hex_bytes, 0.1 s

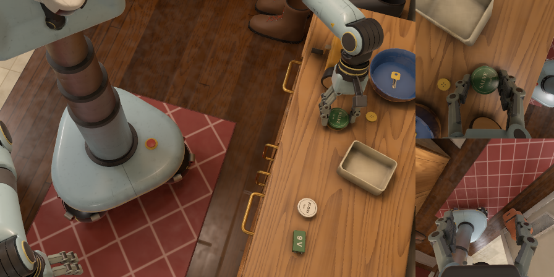R -337 1024 136, -1 100 1, -89 0 -46, 104. L 318 1008 512, -2 94 -34, -100 0 4, 54. Camera 1847, 0 91 41, 100 0 0

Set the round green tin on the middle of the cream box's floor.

8008008008008008000008187FB7BB7F77FE80D91D
